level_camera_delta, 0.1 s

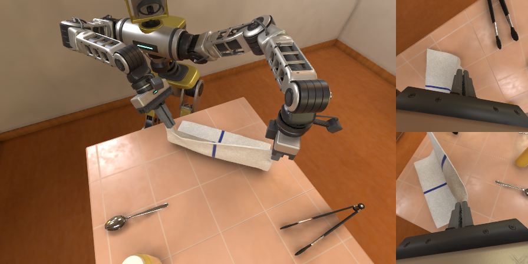R -95 472 371, 43 82 -38, -55 -9 -83, 4. L 205 470 257, 3 100 -4, -35 -3 -94, 3. Camera 628, -1 81 58, 100 2 0

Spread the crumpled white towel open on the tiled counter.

R485534463492502498496 L485534461498501501497
